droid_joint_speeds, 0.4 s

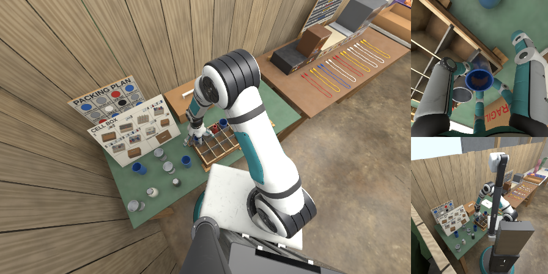R joints -47 48 110 0 22 13, 387 348 103, 0 0 -100, 83 56 0, 49, tips 0 -32 146, 89 -29 145, 19 26 147, -19 27 147, -90 -29 145. Torso joints 861. Base. Camera 1 204 965, 41 10 -90, 24 -97 0

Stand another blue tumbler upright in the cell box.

[-0.01, 0.02, -0.01, 0.00, -0.01, 0.01, 0.78, 0.000, 0.000, 0.000, 0.000, 0.000, 0.000, 0.000, 0.000, 0.000, 0.000, 0.000, 0.000, 0.000, 0.000, 0.000, 0.000, 0.000, 0.000, 0.000]
